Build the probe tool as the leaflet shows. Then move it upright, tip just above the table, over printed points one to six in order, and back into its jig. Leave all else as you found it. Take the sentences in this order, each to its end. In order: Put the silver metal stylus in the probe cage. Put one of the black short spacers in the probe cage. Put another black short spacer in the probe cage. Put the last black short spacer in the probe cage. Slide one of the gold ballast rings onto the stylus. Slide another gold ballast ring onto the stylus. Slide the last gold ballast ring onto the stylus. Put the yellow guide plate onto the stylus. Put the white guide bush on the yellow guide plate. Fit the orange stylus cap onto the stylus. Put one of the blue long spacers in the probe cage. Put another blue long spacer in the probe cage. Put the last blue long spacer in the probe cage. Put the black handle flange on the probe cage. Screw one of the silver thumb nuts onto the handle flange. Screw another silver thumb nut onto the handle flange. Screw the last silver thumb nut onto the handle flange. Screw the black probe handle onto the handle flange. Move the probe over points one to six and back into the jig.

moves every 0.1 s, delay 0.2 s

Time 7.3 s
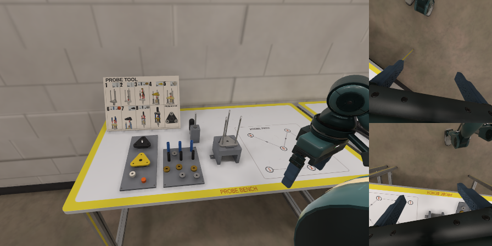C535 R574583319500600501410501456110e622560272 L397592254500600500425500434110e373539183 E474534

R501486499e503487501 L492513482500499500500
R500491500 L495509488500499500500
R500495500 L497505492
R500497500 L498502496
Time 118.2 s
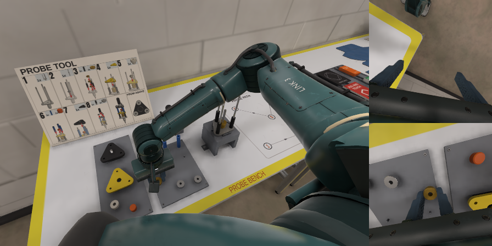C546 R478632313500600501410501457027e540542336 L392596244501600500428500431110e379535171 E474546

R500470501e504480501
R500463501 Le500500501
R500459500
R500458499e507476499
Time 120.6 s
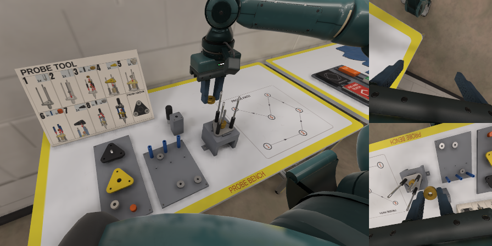C546 R517572345500600500410500457027e589520325 L392596244501600500428500431110e379535171 E474546

R525504519
R518507514
R509509508
R503508503
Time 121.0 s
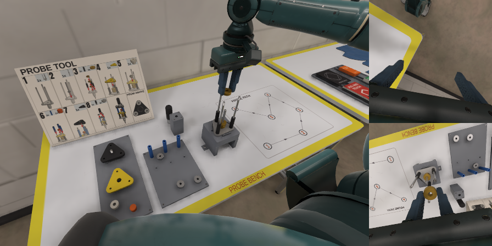C546 R531572356500600500410500457027e596522320 L392596244501600500428500431110e379535171 E474546

R500506500
R500505500
R500507500
R500510500
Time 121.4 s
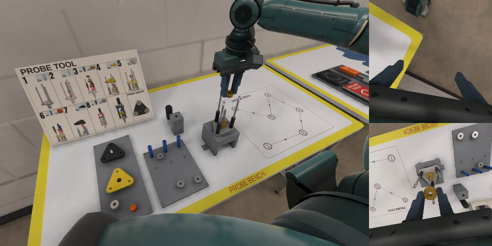C546 R533575357500600501410501457027e597524320 L392596244501600500428500431110e379535171 E474546

R500513500
R500516500
R500518500
R500517500
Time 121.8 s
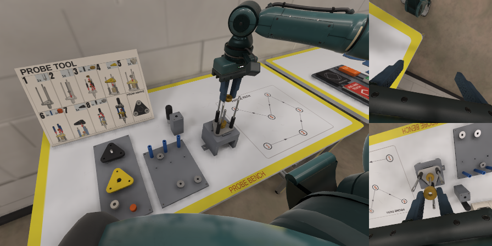C546 R533579357500600501410501457027e597525320 L392596244501600500428500431110e379535171 E474546

R500514501
R500511501
R500507500
R500504500e500497500
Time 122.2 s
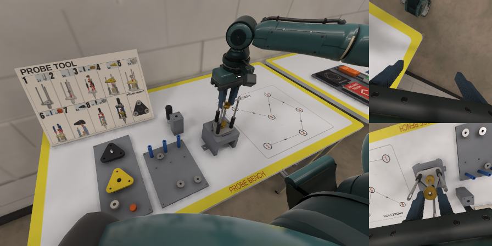C546 R533587357500600501410501457027e597527320 L392596244501600500428500431110e379535171 E474546

R500502500
hold
hold
hold
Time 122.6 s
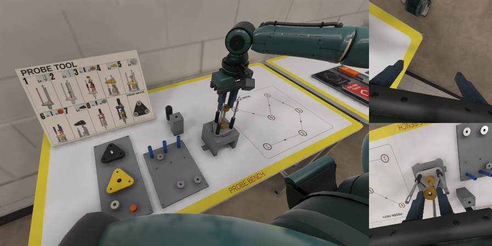C546 R533590358500600501410501457027e597528320 L392597244501600500428500431110e379535171 E474546

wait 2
R501501500
hold
R500502499
R500502499
R500503500
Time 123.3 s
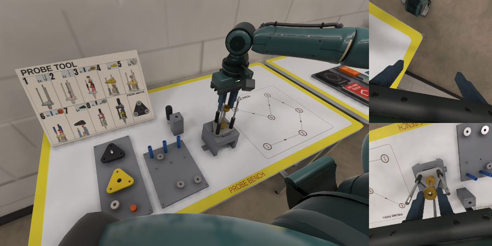C546 R533590357500600501410501457027e597528320 L392596244501600500428500431110e379535171 E474546

R500503501
R500503501
R500503500
R500503500
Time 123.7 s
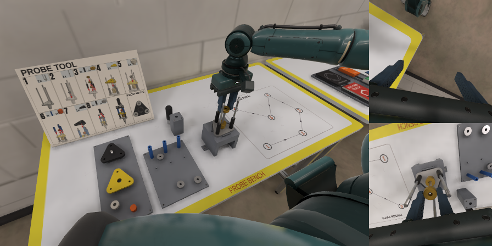C546 R533591358500600501410501457027e597528320 L392596244501600500428500431110e379535171 E474546

R500502500
R500502500
R500504500
R500506500
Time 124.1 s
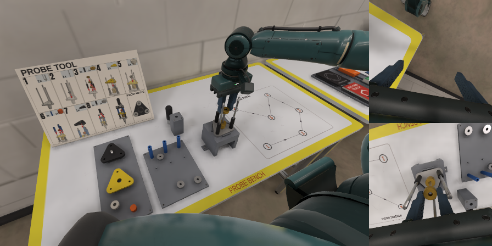C546 R533592358500600501410501457027e597528320 L392596244501600500428500431110e379535171 E474546

R500506500
R500505500
R500505500
R500505500
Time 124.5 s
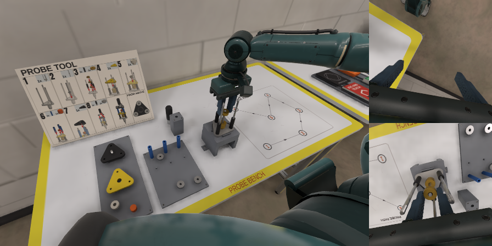C546 R533595357500600501410501457027e597529321 L392596244501600500428500431110e379535171 E474546

R500504500
hold
hold
hold
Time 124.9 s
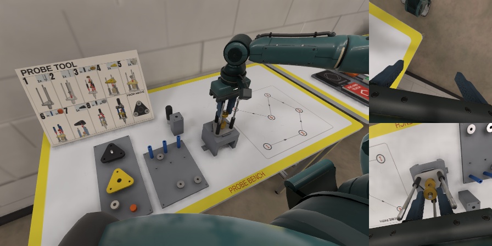C546 R533597357500600501410501457027e597530321 L392596244501600500428500431110e379535171 E474546

R500500500500500500514
R500500500500500500509
hold
hold
hold
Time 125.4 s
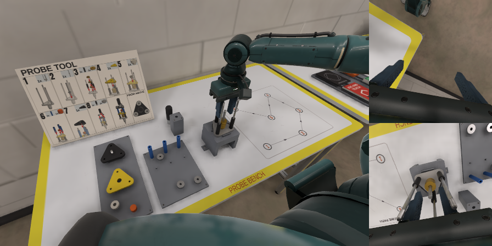C546 R533597357500600501410501457036e597530321 L392596244501600500428500431110e379535171 E474546

hold
R500496499
R500491499
R501485500
R501478500
R500469500
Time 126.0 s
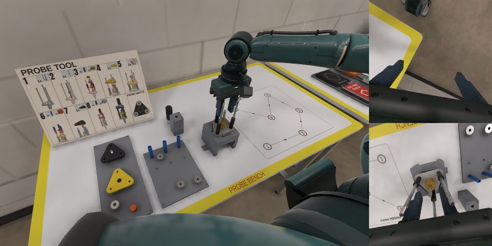C546 R533594357500600501410501457036e597529321 L392596244501600500428500431110e379535171 E474546

R499463499
R497459498
R492459496e494485502
R480471490
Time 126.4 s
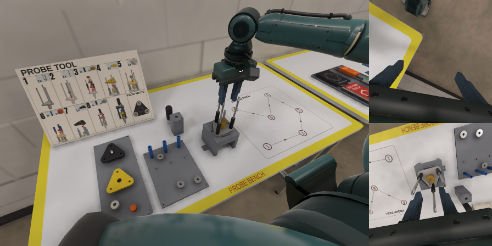C546 R533580357500600501410500457036e598527320 L392596244501600500428500431110e379535171 E474546

R468485484
R461495480
R460500479e475489514
R460501479500499500500
